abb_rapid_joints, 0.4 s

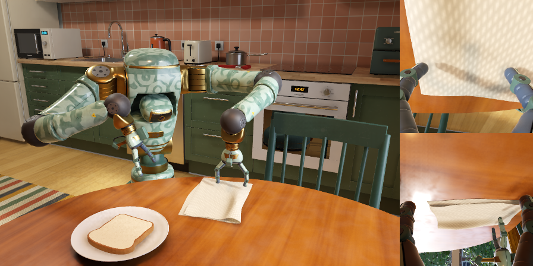R joints 65 46 -53 123 72 -86 -84, 400 -76 82, 21 36 -91, -86 50 0, 83, tips 0 -50 96, 0 50 97. L joints 103 41 -108 98 90 -75 112, 445 146 24, 0 1 -100, -56 -83 -1, 64, tips 0 38 96, 0 -37 97. Torso joints 240. Camera 1219 -195 417, -91 29 -29, 31 95 0
T_ROB_R: MoveAbsJ [64.8,46.2,-53.2,122.9,72.2,-85.5,-83.9], vmax, fine, tool0;
T_ROB_R: g_MoveTo 83.2;
T_ROB_R: Set_thumb [0.0,-49.6,96.4];
T_ROB_R: Set_index [0.0,49.5,96.8];
T_ROB_L: MoveAbsJ [103.3,41.2,-108.0,98.0,90.2,-74.6,112.2], vmax, fine, tool0;
T_ROB_L: g_MoveTo 64.4;
T_ROB_L: Set_thumb [0.0,38.1,96.3];
T_ROB_L: Set_index [0.0,-37.2,97.1];
Set_torso [240.3];

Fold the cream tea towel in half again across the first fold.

T_ROB_R: MoveAbsJ [64.9,46.2,-53.2,122.9,72.2,-85.6,-83.8], vmax, fine, tool0;
T_ROB_R: Set_thumb [0.0,-49.6,97.0];
T_ROB_R: Set_index [0.0,49.7,97.0];
T_ROB_L: MoveAbsJ [101.4,42.9,-108.7,98.3,88.4,-72.8,112.2], vmax, fine, tool0;
T_ROB_L: g_MoveTo 64.5;
T_ROB_L: Set_thumb [0.0,38.1,96.9];
T_ROB_L: Set_index [0.0,-37.5,97.0];
